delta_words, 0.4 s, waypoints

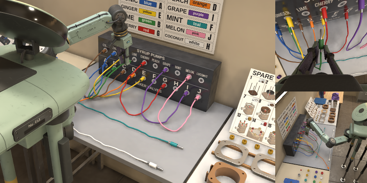R -27 708 1430, 16 98 15, 71 0 -71, 15. Base. Camera 923, 2 52 85, 100 -4 0

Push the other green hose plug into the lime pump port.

R right 6 down 25 away 53 tipaway 1 ccw 13 close 15 B500500500
